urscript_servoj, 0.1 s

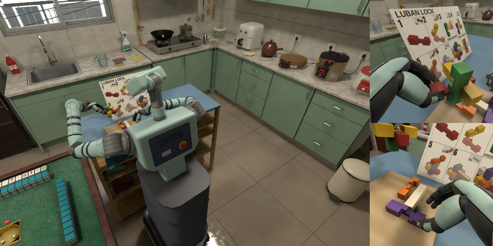R joints 63 43 -56 129 59 -93 132, 446 7 63, 2 53 -85, 100 -4 0, 32, tips 13 17 104, 18 61 105, 3 62 105. L joints 55 41 -6 85 120 -103 48, 564 170 151, -34 -59 -73, -87 50 0, 16, tips 14 -24 104, 20 -51 105, 4 -52 105. Torso joints 206. Base. Camera -668 349 927, 65 -44 -62, -57 -82 -1
servoj([1.1010, 0.7466, -0.9844, 2.2576, 1.0359, -1.6316, 2.3039]) # right
rq_move(153) # right
set_thumb([0.013, 0.017, 0.104]) # right
set_index([0.018, 0.061, 0.105]) # right
set_middle([0.003, 0.062, 0.105]) # right
servoj([0.9578, 0.7181, -0.1053, 1.4828, 2.0991, -1.8018, 0.8449]) # left
rq_move(206) # left
set_thumb([0.014, -0.024, 0.104]) # left
set_index([0.020, -0.051, 0.105]) # left
set_middle([0.004, -0.052, 0.105]) # left
set_torso([0.206])
set_base([0.000, 0.000, 0.0000])

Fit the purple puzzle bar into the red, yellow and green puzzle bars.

servoj([1.0887, 0.7372, -0.9940, 2.2481, 1.0122, -1.6220, 2.2967]) # right
rq_move(140) # right
set_thumb([0.013, 0.014, 0.104]) # right
set_index([0.018, 0.064, 0.105]) # right
set_middle([0.003, 0.065, 0.105]) # right
servoj([0.9579, 0.7184, -0.1051, 1.4826, 2.1000, -1.8019, 0.8452]) # left
rq_move(252) # left
set_thumb([0.019, -0.056, 0.089]) # left
set_index([0.016, -0.029, 0.094]) # left
set_middle([0.004, -0.042, 0.100]) # left
set_base([0.000, 0.000, 0.0001])
